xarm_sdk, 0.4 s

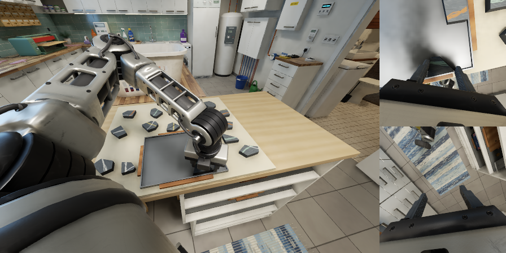R 291 -340 113, 0 0 -100, 87 49 0, 80. L 326 162 40, 19 8 -98, 41 -91 0, 62. Base. Head 38 40. Camera 107 53 411, 60 47 -64, 62 -79 0
right.set_servo_cartesian([291.4, -339.7, 112.5, 179.8, -0.1, 119.4])
right.set_gripper_position(618)
left.set_servo_cartesian([326.1, 162.3, 39.9, 179.8, -12.1, 24.3])
left.set_gripper_position(483)
base.move(0.0, 0.0, 0.0)
head.move(38.3, 40.0)

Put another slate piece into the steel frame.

right.set_servo_cartesian([291.4, -339.6, 112.5, 179.8, -0.1, 119.4])
left.set_servo_cartesian([325.2, 161.7, 39.3, 179.8, -12.0, 24.3])
left.set_gripper_position(599)
head.move(38.2, 40.0)
